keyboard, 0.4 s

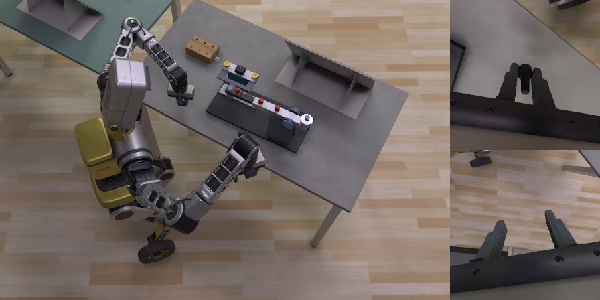R 51 1396 594, 0 100 0, 93 0 36, 59. L -210 1771 1113, 0 100 0, -99 0 17, 21. Base. Camera 1826, -1 90 44, 100 1 0

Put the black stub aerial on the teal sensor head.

L> d24 r51 w5 q16 x21
